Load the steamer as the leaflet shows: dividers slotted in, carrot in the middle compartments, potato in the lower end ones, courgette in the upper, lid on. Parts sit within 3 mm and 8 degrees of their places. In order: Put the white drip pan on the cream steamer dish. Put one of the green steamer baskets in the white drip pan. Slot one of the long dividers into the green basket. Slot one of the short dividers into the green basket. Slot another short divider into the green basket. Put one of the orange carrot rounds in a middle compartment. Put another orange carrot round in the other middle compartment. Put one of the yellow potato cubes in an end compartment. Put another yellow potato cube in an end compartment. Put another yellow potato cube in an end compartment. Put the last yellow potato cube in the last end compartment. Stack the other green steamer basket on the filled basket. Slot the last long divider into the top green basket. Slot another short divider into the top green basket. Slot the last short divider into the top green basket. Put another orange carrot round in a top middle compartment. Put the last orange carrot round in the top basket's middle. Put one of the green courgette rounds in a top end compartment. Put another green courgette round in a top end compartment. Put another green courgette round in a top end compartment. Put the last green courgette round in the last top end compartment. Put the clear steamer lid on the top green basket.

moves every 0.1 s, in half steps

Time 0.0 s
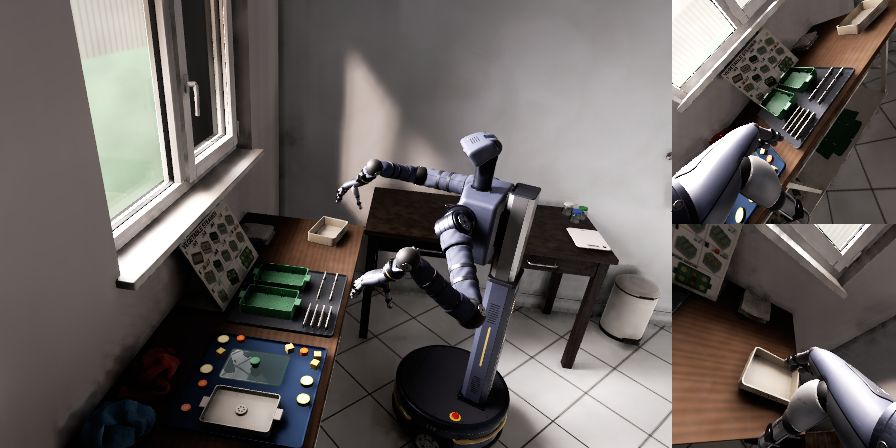C528 R526725737500600500415500552096t515488623i521606624m504606625r487607622l472604602e609700771 L543730564500600500585500448096t515512623i521394624m504394625r487393622l472396602e620733553

hold
R500496500 L500496500
R500488500e500488500 L500488500e500488500
R500478500e500476500 L500478500e502476501
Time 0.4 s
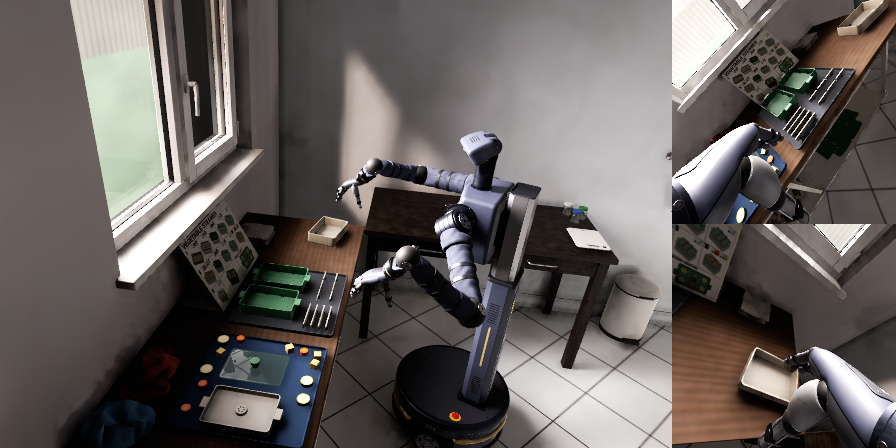C528 R526723737500600500415500552096t515488623i521606624m504606625r487607622l472604602e609699771 L542728564500600500585500448096t515512623i521394624m504394625r487393622l472396602e620732552

R502468501e500468500 L502468501e502466501
R502460501e500462500 L502458501e500460500
R500450500e500454500 L500448500e496454499
R500444500e498450499 L500446500e494452498
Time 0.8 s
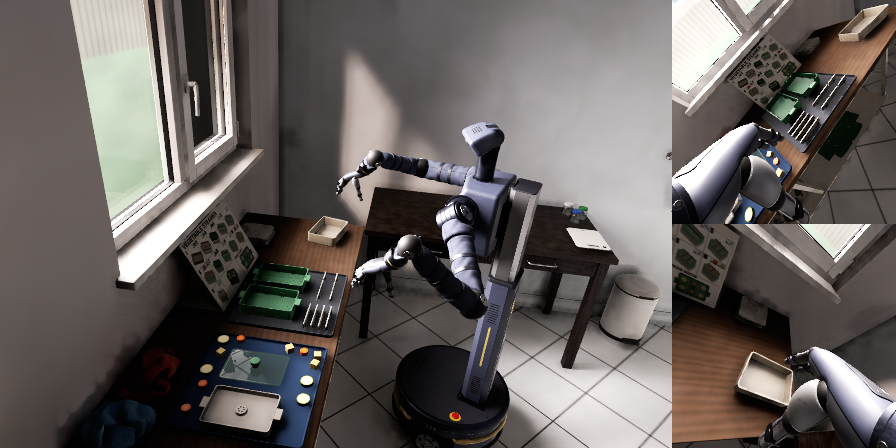C528 R526713737500600500415500552096t515488623i521606624m504606625r487607622l472604602e609690771 L543718564500600500585500448096t515512623i521394624m504394625r487393622l472396602e620723552

R500450500e500454500 L500452500e498456499
R500456500e500456500 L500456500e500456500
R500458500e500456500 L500456500e500456500
R500458500e500456500 L500458500e500456500
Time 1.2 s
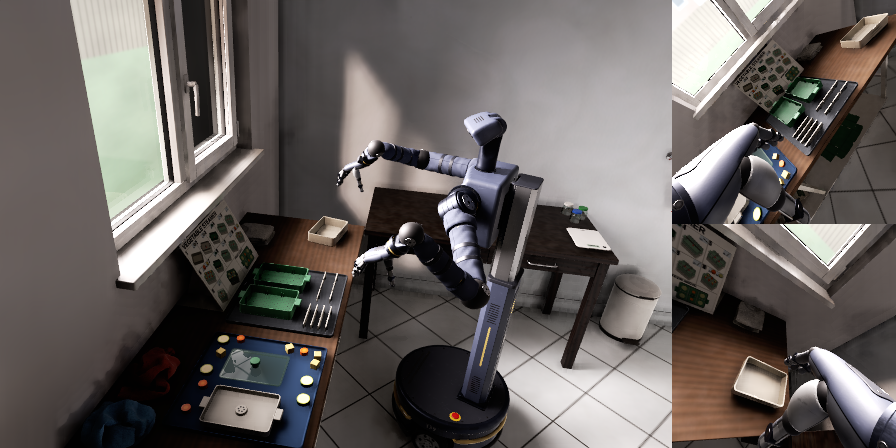C528 R526703737500600500415500552096t515488623i521606624m504606625r487607622l472604602e609680771 L542708563500600500585500448096t515512623i521394624m504394625r487393622l472396602e619713552

R502458501e500458500 L502458501e502458501
R502458501e500458500 L502458501e502458501
R500458500e500458500 L500458500e500458500
R500458500e500458500 L500458500e500458500
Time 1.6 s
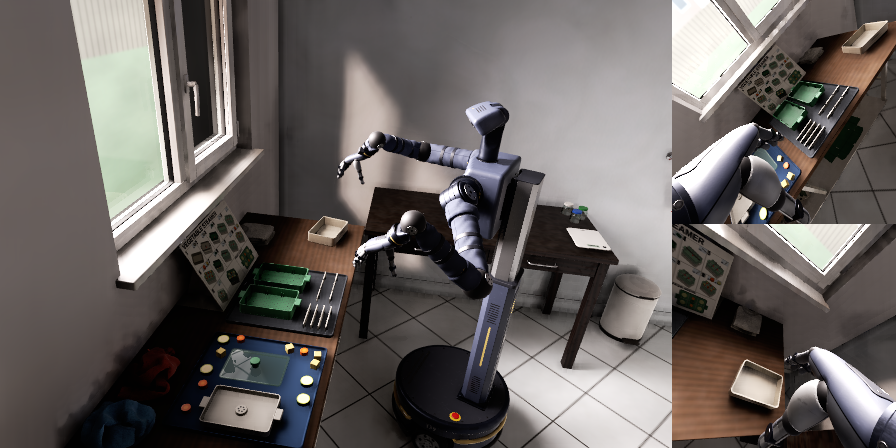C528 R526694737500600500415500552096t515488623i521606624m504606625r487607622l472604602e609670771 L543700563500600500585500448096t515512623i521394624m504394625r487393622l472396602e620704552

R500456500e500456500 L500456500e500456500
R500456500e500456500 L500456500e500456500
R500458500e500458500 L500458500e500458500
R502458501e500460500 L502458501e500458500
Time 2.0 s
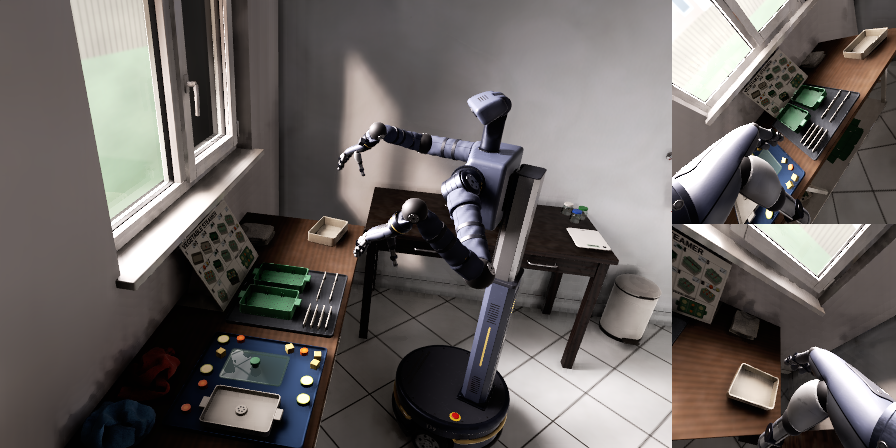C528 R526685737500600500415500552096t515488623i521606624m504606625r487607622l472604602e609661771 L543690563500600500585500448096t515512623i521394624m504394625r487393622l472396602e619694552

R502458501e500458500 L502458501e500458500
R499462502e500460500 L500462500e502460501
R499468502e502464501 L500468500e504464501
R500478500e502472501 L500478500e505472504
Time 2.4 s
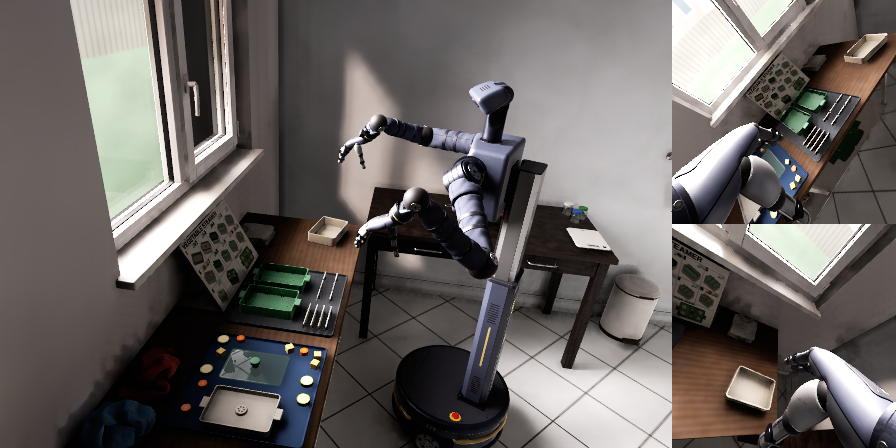C528 R526676737500600500415500552096t515488623i521606624m504606625r487607622l472604602e609652771 L543681563500600500585500448096t515512623i521394624m504394625r487393622l472396602e620685552

L499488502e503486503
R500498500 L499496502
hold
R500496500
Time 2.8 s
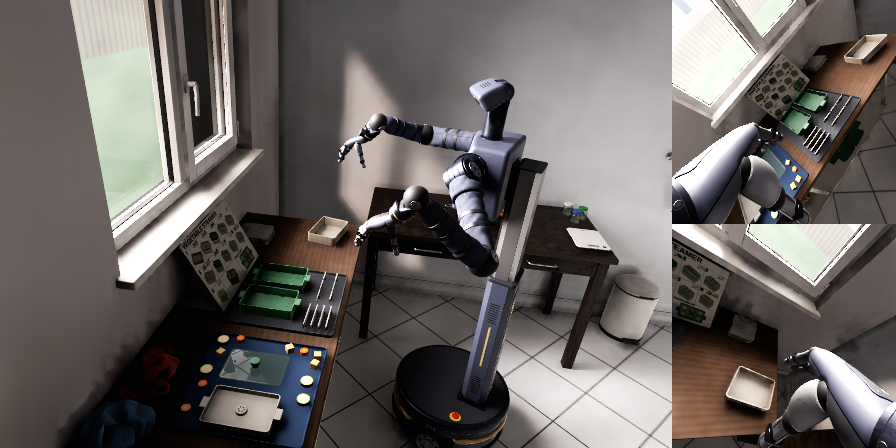C528 R526676737500600500415500552096t515488623i521606624m504606625r487607622l472604602e609650771 L542681564500600500585500448096t515512623i521394624m504394625r487393622l472396602e620684553

hold
hold
B500500503
B500500509
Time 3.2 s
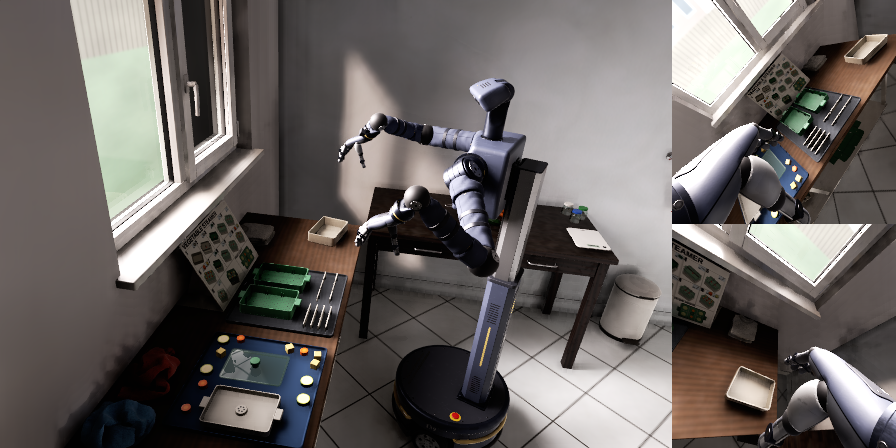C528 R526675736500600500415500552096t515488623i521606624m504606625r487607622l472604602e609650771 L543680563500600500585500448096t515512623i521394624m504394625r487393622l472396602e621684553

B500500518
L501500498 B500500527
L503500497 B500500536
L503500497 B500500543
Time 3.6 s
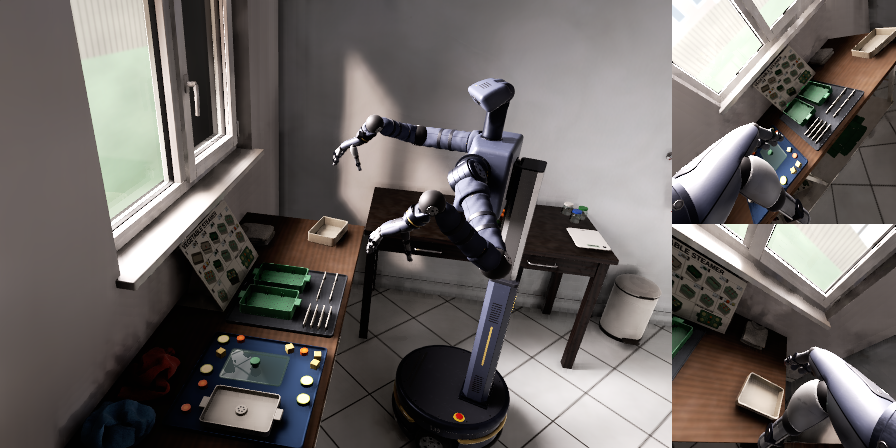C528 R520675724500600500410500544096t515488623i521606624m504606625r487607622l472604602e601650767 L553680553500600500590500456096t515512623i521394624m504394625r487393622l472396602e629684550

R501498498 B500500550
R501500498 L501500498 B500500556
R499500497 B500500562
B500500567
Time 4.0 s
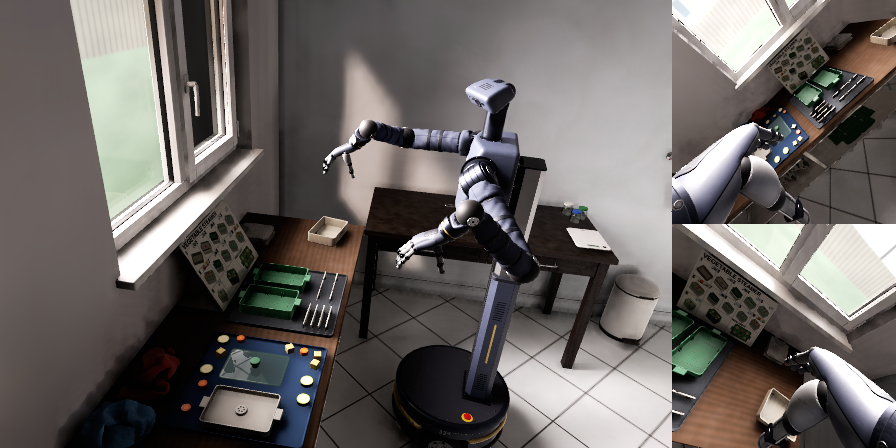C528 R512675702500600500405500530096t515488623i521606624m504606625r487607622l472604602e584650755 L571681538500600500595500470096t515512623i521394624m504394625r487393622l472396602e649684546

L503498499 B500500572
R503498499 B500500575
B500500578
L502500501 B500500580
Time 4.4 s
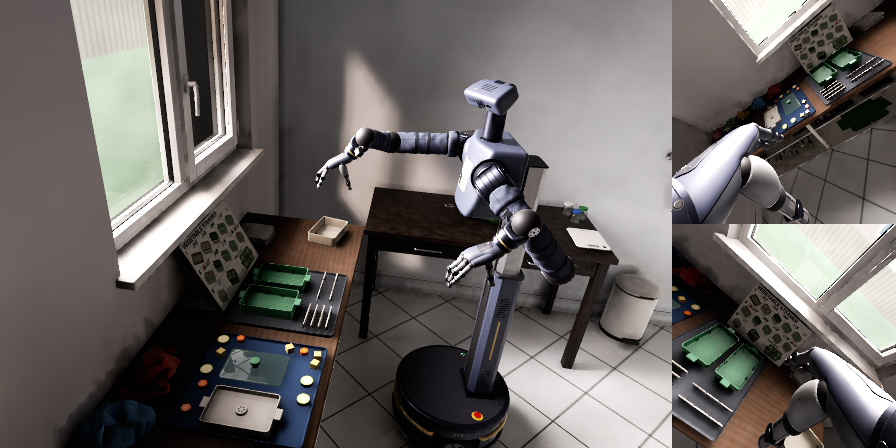C528 R507675662500600500400500504096t515488623i521606624m504606625r487607622l472604602e566650735 L607680519500600500600500496096t515512623i521394624m504394625r487393622l472396602e676684547

B500500582
B500500582
B500500580
B500500578
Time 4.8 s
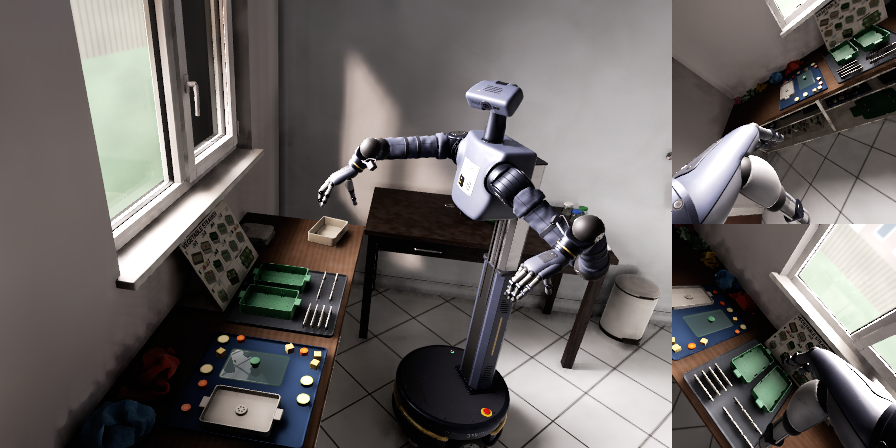C528 R513675624500600500402500479096t515488623i521606624m504606625r487607622l472604602e551650710 L644681510500600500598500521096t515512623i521394624m504394625r487393622l472396602e704684555

B500500576
B500500573
B500500568
B500500563
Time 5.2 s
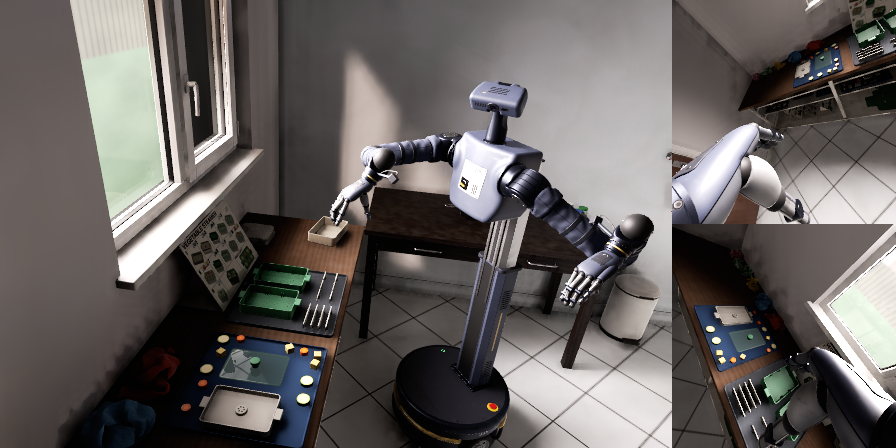C528 R525675593500600500409500459096t515488623i521606624m504606625r487607622l472604602e543650684 L678681510500600500591500541096t515512623i521394624m504394625r487393622l472396602e728684567

B500500557
L497498501 B500500551
B500500544
B500500536
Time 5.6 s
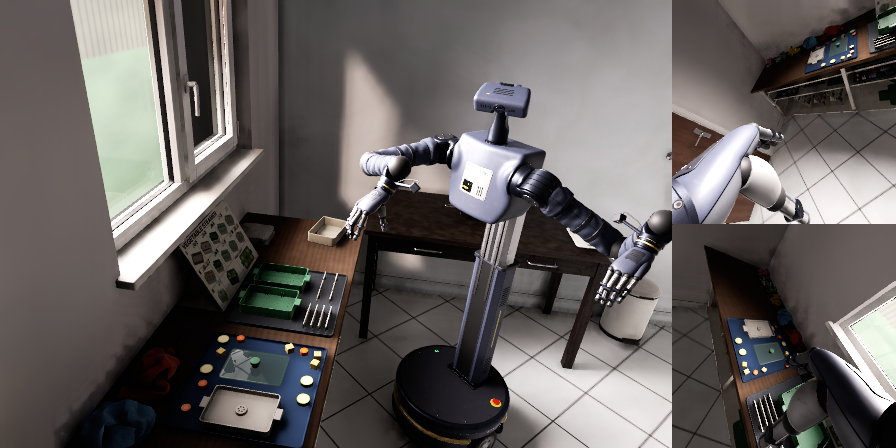C528 R537675574500600500416500445096t515488623i521606624m504606625r487607622l472604602e541650665 L701680515500600500584500555096t515512623i521394624m504394625r487393622l472396602e742684579

R497500503 L497500501 B500500527
B500500519
B500500511
R497500503 L496498501 B502500504
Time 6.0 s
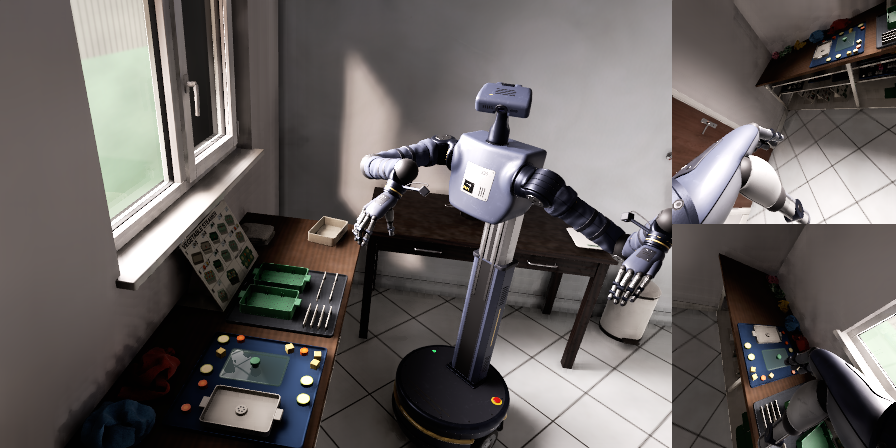C528 R541675568500600500419500441096t515488623i521606624m504606625r487607622l472604602e541650658 L708681517500600500581500559096t515512623i521394624m504394625r487393622l472396602e747684585

B508500500
L498500499 B518500499
B529500499
B539500500
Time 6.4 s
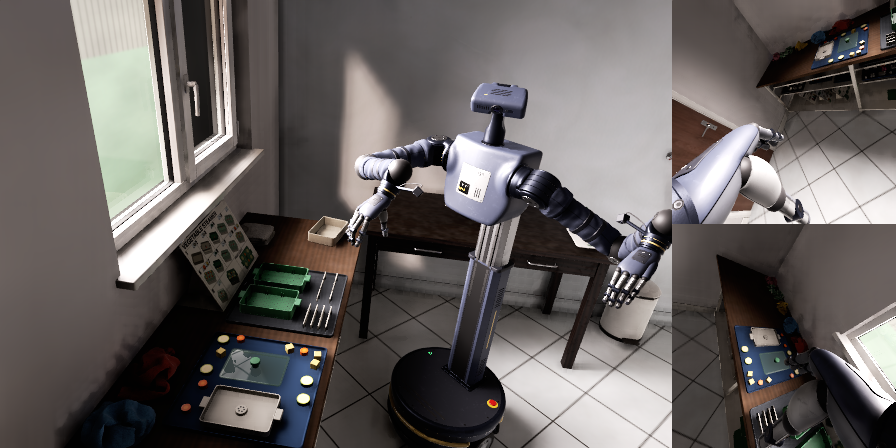C528 R536674565500600500419499441096t515488623i521606624m504606625r487607622l472604602e535650654 L703680513500600500581501559096t515512623i521394624m504394625r487393622l472396602e741684580

B548500500
R495504496 B555500500
B560500500
B564500500
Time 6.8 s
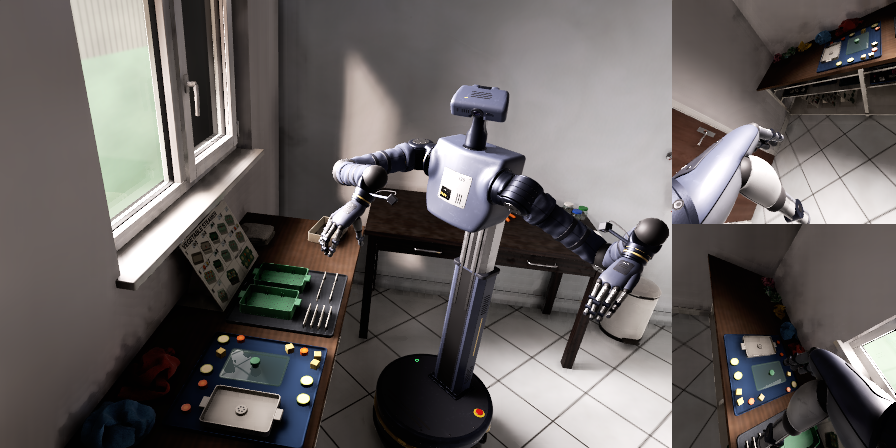C528 R513675548500600500419500441096t515488623i521606624m504606625r487607622l472604602e516650640 L680680497500600500581500559096t515512623i521394624m504394625r487393622l472396602e722684567

B566500499
B566500499
B563500500
B559500500
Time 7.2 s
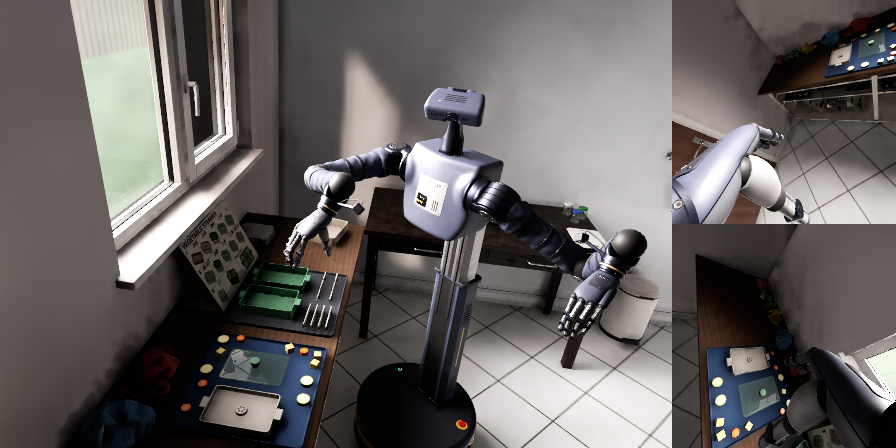C528 R489676531500600500419500441096t515488623i521606624m504606625r487607622l472604602e493650623 L656681480500600500581500559096t515512623i521394624m504394625r487393622l472396602e699684550

B553500500
B546500500
B537500500
B527500500
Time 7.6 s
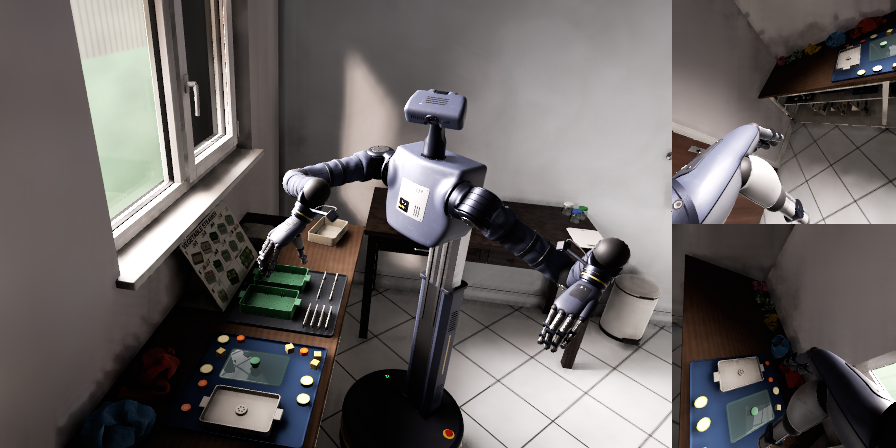C528 R474676520500600500419500441096t515488623i521606624m504606625r487607622l472604602e476650611 L641681468500600500581500559096t515512623i521394624m504394625r487393622l472396602e682684537

B517500500
hold
B501500495
B499500487
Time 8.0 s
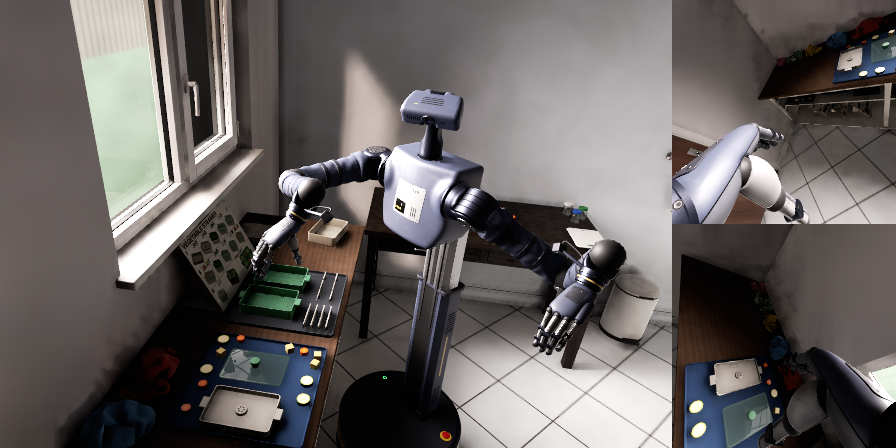C528 R472675520500600500418500442096t515488623i521606624m504606625r487607622l472604602e473650609 L638681467500600500582500558096t515512623i521394624m504394625r487393622l472396602e678684534

B499500478
L494500498 B500500470
R493502502 L492500497 B500500462
L494498500 B500500455
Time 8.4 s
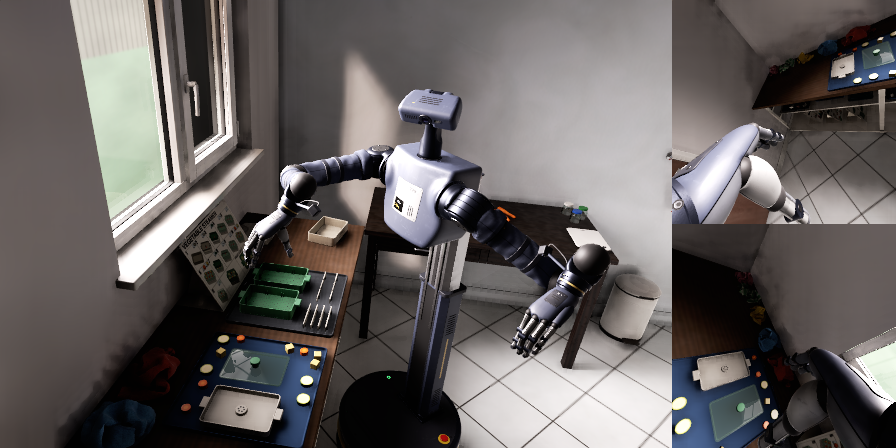C528 R464675530500600500414500449096t515488623i521606624m504606625r487607622l472604602e473650620 L625681463500600500586500551096t515512623i521394624m504394625r487393622l472396602e671684527

B500500449
B500500442
B500500436
R497500501 L497500501 B500500431
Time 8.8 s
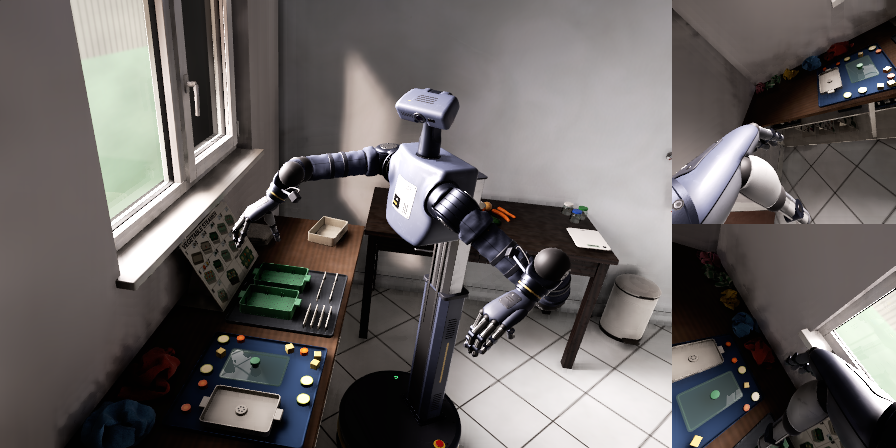C528 R450675557500600500405500467096t515488623i521606624m504606625r487607622l472604602e475650640 L594680460500600500595500533096t515512623i521394624m504394625r487393622l472396602e655684514

B500500427
B500500424
R501500503 B500500422
B500500420
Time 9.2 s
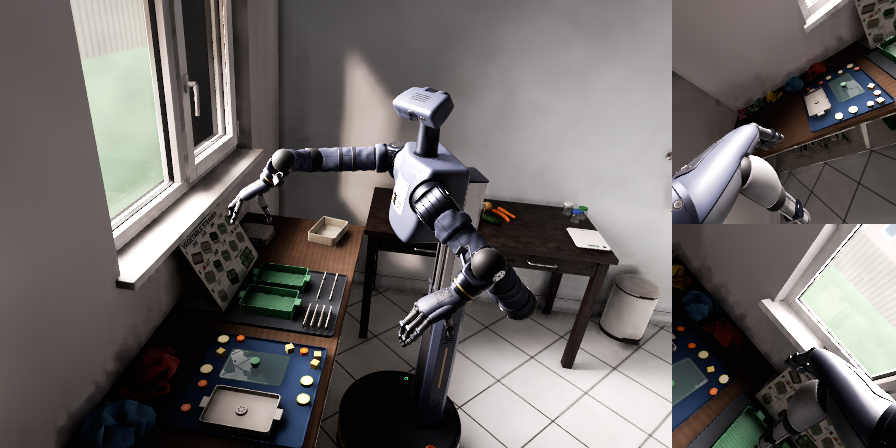C528 R440675592500600500400500490096t515488623i521606624m504606625r487607622l472604602e485650666 L558680463500600500600500510096t515512623i521394624m504394625r487393622l472396602e630684503

R501500503 L500500500 B500500418
B500500418
B500500419
B500500421
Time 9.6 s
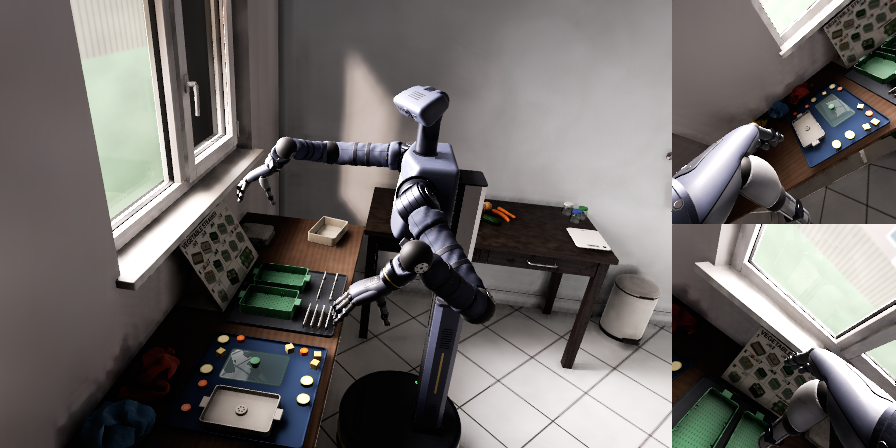C528 R439675626500600500401500512096t515488623i521606624m504606625r487607622l472604602e501651691 L525681474500600500599500488096t515512623i521394624m504394625r487393622l472396602e601684496

B500500424
B500500428
B500500432
B500500437
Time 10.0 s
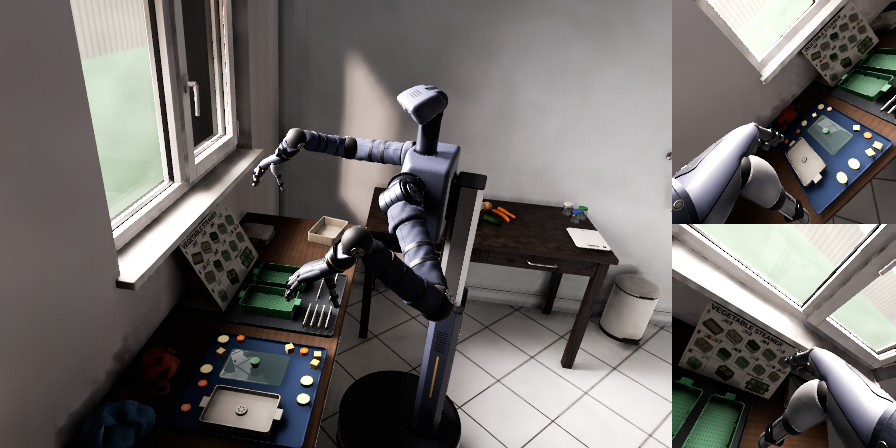C528 R447675663500600500407500536096t515488623i521606624m504606625r487607622l472604602e521651710 L493681495500600500593500464096t515512623i521394624m504394625r487393622l472396602e575684497

B500500443
R501498498 L503498499 B500500450
B500500456
B500500464
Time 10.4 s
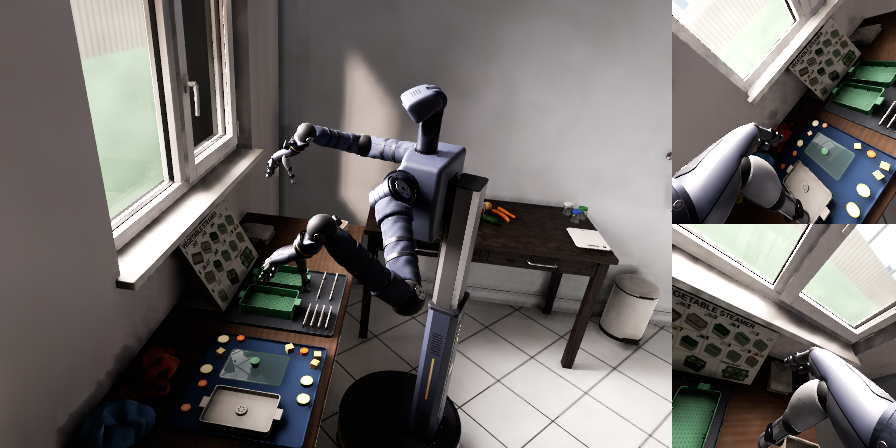C528 R456675684500600500413500550096t515488623i521606624m504606625r487607622l472604602e537650720 L477680511500600500587500450096t515512623i521394624m504394625r487393622l472396602e556684501

R499500497 B500500472
L501500498 B500500480
B500500488
R501500498 L503502497
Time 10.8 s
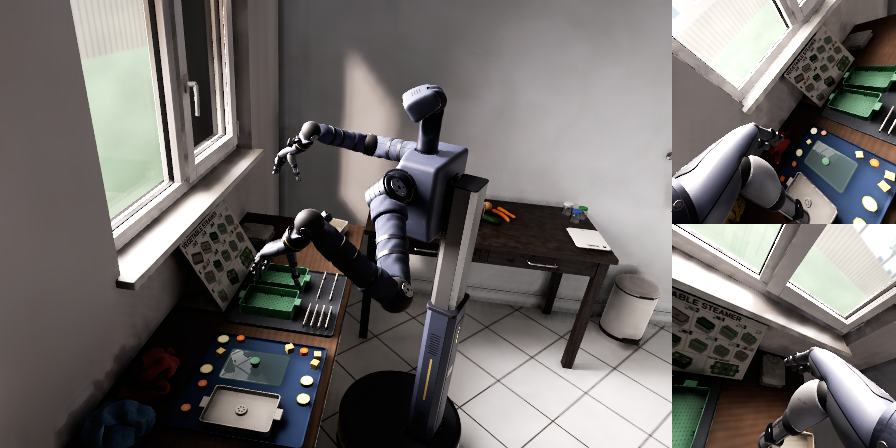C528 R460675691500600500416500554096t515488623i521606624m504606625r487607622l472604602e544650723 L471680517500600500584500445096t515512623i521394624m504394625r487393622l472396602e549684504

hold
hold
L500498500
hold
hold
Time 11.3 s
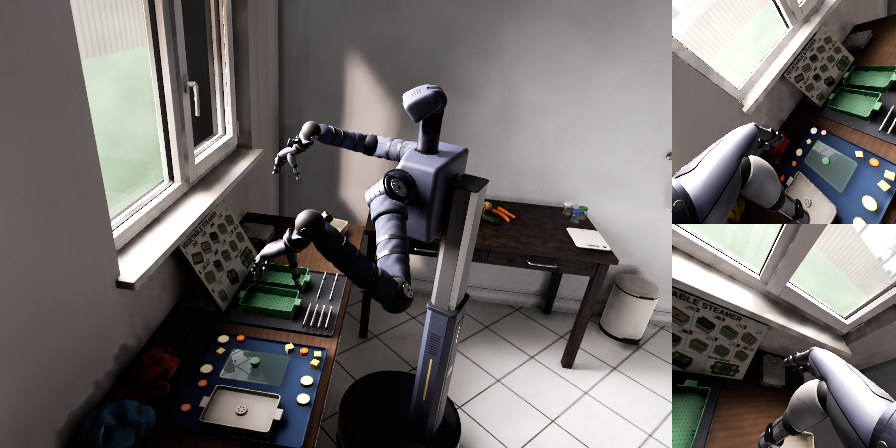C528 R460675691500600500416500554096t515488623i521606624m504606625r487607622l472604602e543650723 L472680517500600500584500446096t515512623i521394624m504394625r487393622l472396602e549684504

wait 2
Li501500500r500513502l500503502
Li502500500m501500500r501546492l502524507
Lm502500500r502562468l506556494
Li502500500r502552450l507562465
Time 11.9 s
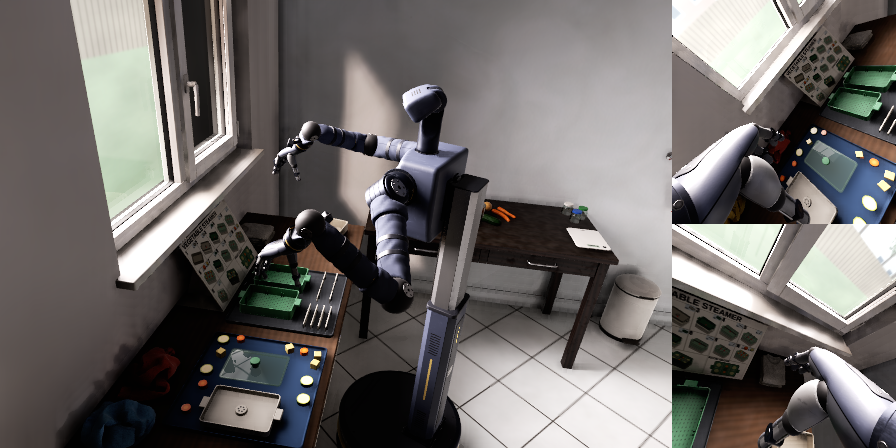C528 R459675691500600500416500554096t515488623i521606624m504606625r487607622l472604602e543650723 L472680517500600500584500446096t515512623i523395624m505394625r488437614l474422609e549684504

Lr501522455l505540454
Lr501505476l502511463
Ll500500487
Rt500501500i500499500m500498500r500498500l500499501 Lt500499501i500503501m500502500r501500495l500499494
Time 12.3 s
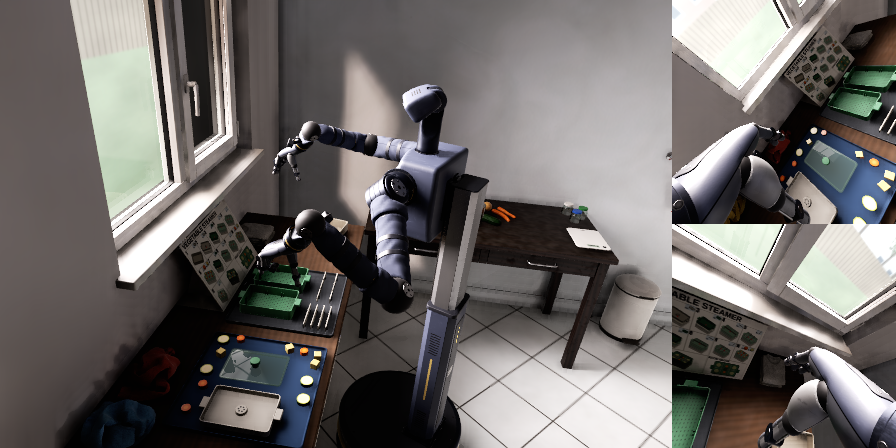C528 R459675691500600500416500554096t515488623i521606624m504606625r487607622l472604602e543650723 L472680517500600500584500446096t515512623i524395624m506394625r490460570l479461562e549684504

R503506511500492500500t500510501i500490501m500490500r500490500l500493504 L496520499499508497500t500490501i500513501m500510500
R506516525500482500500t500511501i500487501m500488500r500488500l500492504 L489546496497518495500t500489501i500515501m500512500
R509524537500474500500t500515501i500486501m500488500r500488500l501492504 L483566494496526494500t500485501i500512500m500512500
R509530543500466500500t500513500i500488500m500488500r500488500l501491504 L479576493494532494500t500487500i500510499m500512500
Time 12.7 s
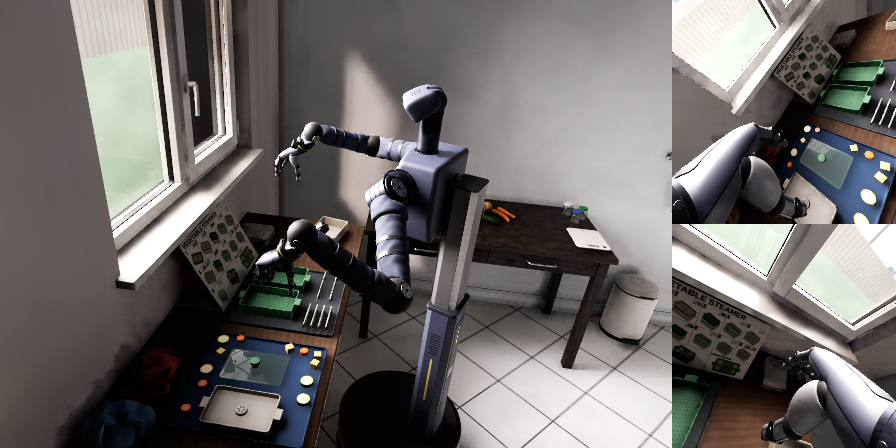C528 R461678695500600500410500544079t515499624i521593625m504595625r488595622l472597606e548653727 L470689516503600498577496436079t515501624i524409626m506405625r490460566l478461559e549684504

R510532547500464500500t500513500i500488500m500488500r500488500 L478582491494534494500t500487500i500511500m500512500
R512532546500466500500t500512500i500489500m500488500r500488500l500490502 L479586487493534496500t500487500i500512500m500512500
R513530544497466501500t500512500i500488500m500488500r500488500l500488501 L477586486491534495500t500488500i500512500m500512500
R511530544497464501500t500510500i500488500m500488500r500488500l500488500 L472584489491532495500t500490500i500512500m500512500
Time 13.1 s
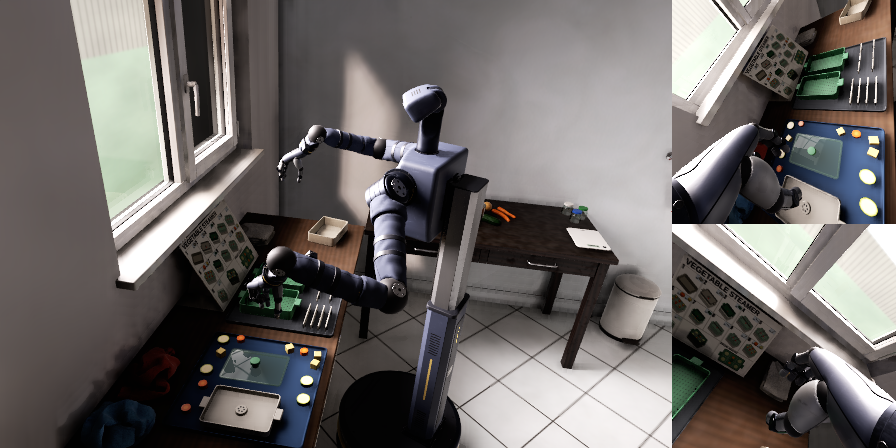C528 R463685705500600500402500518050t515514624i521579626m504580625r488580622l473584610e557658735 L465708513507599491557489419049t515485624i524423625m506420625r490460566l478461559e545685504

R510530546500464500500t500509500i500487500m500488500r500488500l500490500 L473584491491532497500t500491500i500512500m500512500
R510534547500466500500t500509500i500487500m500488500r500488500l500490500 L477584492491534497500t500491500i500512500m500512500
R511532550500466500500t500509500i500494500m500489500r500489500l500489500 L477584492491534497500t500491500i500505500m500511500
R513532549500464500500t500510500i500494500m500495500r500494500l500489500 L477584492491534497500t500490500i500505500m501505500
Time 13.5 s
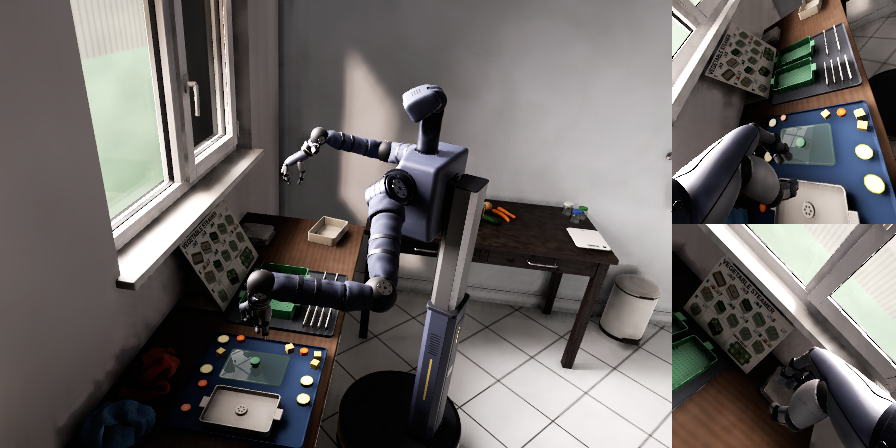C528 R465692714500600500400500494027t515524625i521565626m504567626r488567622l473573610e564662739 L460725511507598484537482409027t515476624i524436626m506433626r490460566l478461559e538684505

R512532546500464500500t500504500m500496500r500496500l500495500 L480582491492534499500t500496500m501504500e463494503
R512532546500466500500t500504500l500496500 L482582492492534499500t500496500m500502500e463496504
R510530546500466500500t500503499i500497499m500497499 L482584492489534501500t500497499i499503499m500504499e459500510
R510532546500464500500t500502500i500500499m500499500 L478584491489534501500t500499500i500501500m500501500
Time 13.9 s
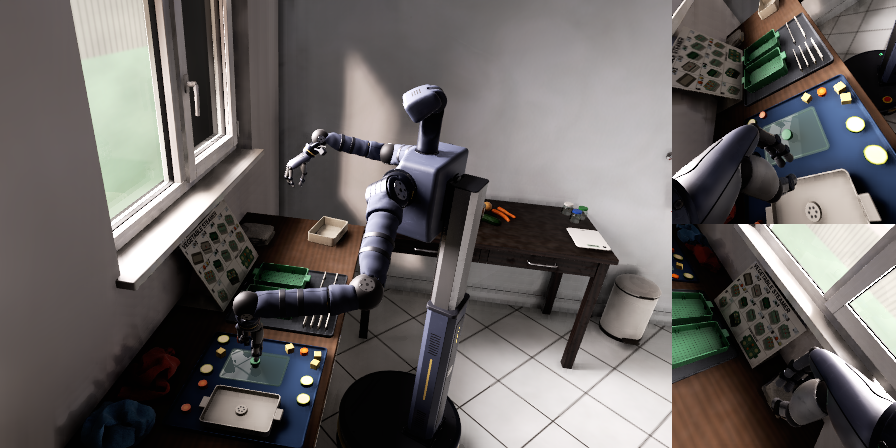C528 R468699726500600500406500465014t515531624i521560626m504561625r488562622l472564609e567665740 L455746508503597474509474404015t515468624i524439625m506439625r490460566l478461559e528683506

R510532546500464500500 L478582491491532501500t500499500
R510532546500464500500 L480580491491530501500i500499500
R510530546500466500500 L485564493493522502500
R510528541502468501500 L491542495497514501500
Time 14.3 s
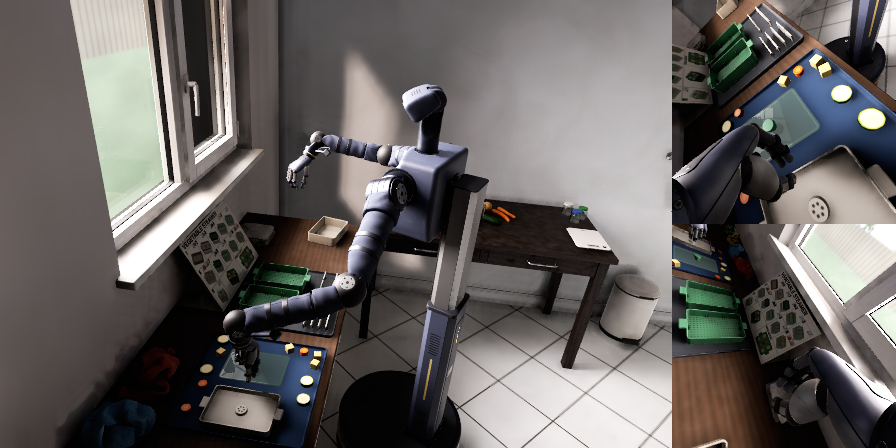C528 R470706736500600499419500441014t515532625i521561625m504561626r488562622l472563609e564666737 L450763506497595468488468406014t515468624i523439625m507439625r490460566l478461559e518686511

R509522530502474501500 L499524497499506502500
R508514520500482500500 L503510499499502502500
R505508510500490500500 L503504499
R501504504
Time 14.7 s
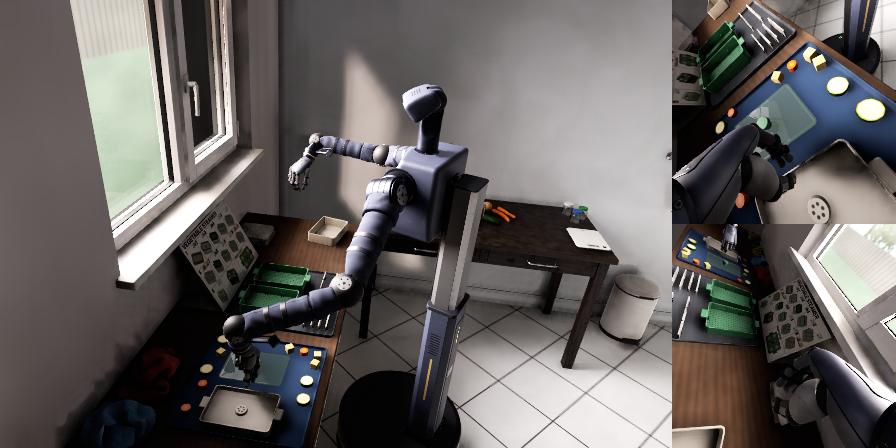C528 R471710741500600500428500430014t515532625i521561625m504561626r488562622l472563609e560665735 L450766505495595468485468407014t515468624i523439625m507439625r490460566l478461559e517687512

hold
R501500503
hold
L500500500
hold
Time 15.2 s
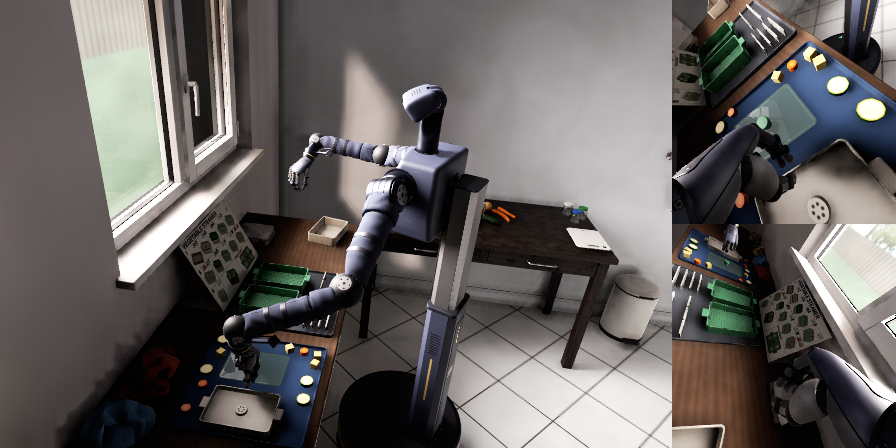C528 R471710741500600500429500430014t515532625i521561625m504561626r488562622l472563609e560665735 L450766505495595468485468406014t515468624i523439625m507439625r490460566l478461559e517687513

hold
L498520499
L497540497498500499500
L499544497
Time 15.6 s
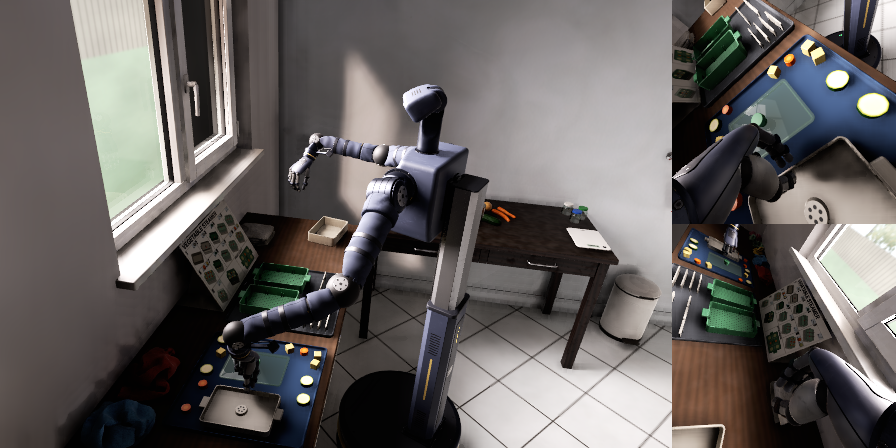C528 R471710741500600500428500430014t515532625i521561625m504561626r488562622l472563609e560665735 L449772505495594468485467407014t515468624i523439625m507439625r490460566l478461559e515689515

L500536500
L500522500
hold
hold
